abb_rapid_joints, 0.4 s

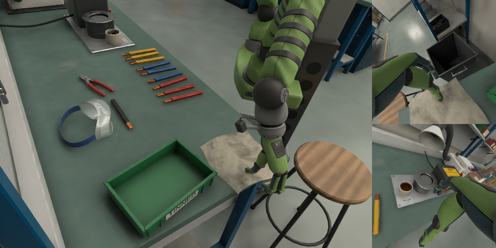R joints -48 37 -24 79 -28 45 41, 682 33 216, 0 0 -100, 100 0 0, 118, tips 15 -28 141, 23 110 144, 6 110 144. L joints 100 8 21 102 -43 42 83, 97 818 32, 13 -14 -98, 69 -70 19, 42, tips 15 -12 147, 23 -70 144, 6 -70 144. Torso joints 398. Camera 251 1271 599, 9 -73 -68, -97 -20 9
T_ROB_R: MoveAbsJ [-48.4,36.6,-23.7,79.4,-28.1,45.4,41.4], vmax, fine, tool0;
T_ROB_R: g_MoveTo 118.1;
T_ROB_R: Set_thumb [15.1,-27.7,140.8];
T_ROB_R: Set_index [23.2,110.2,143.8];
T_ROB_R: Set_middle [6.2,110.4,143.8];
T_ROB_L: MoveAbsJ [100.0,8.4,20.8,102.1,-42.7,41.8,83.5], vmax, fine, tool0;
T_ROB_L: g_MoveTo 42.5;
T_ROB_L: Set_thumb [14.9,-12.3,146.5];
T_ROB_L: Set_index [23.1,-69.7,144.0];
T_ROB_L: Set_middle [5.9,-69.7,143.7];
Set_torso [397.8];

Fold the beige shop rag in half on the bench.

T_ROB_L: MoveAbsJ [105.3,14.1,23.5,95.7,-25.6,45.0,66.9], vmax, fine, tool0;
T_ROB_L: g_MoveTo 38.1;
T_ROB_L: Set_thumb [14.9,-14.3,146.5];
T_ROB_L: Set_index [23.1,-66.6,144.0];
T_ROB_L: Set_middle [5.9,-68.7,143.7];
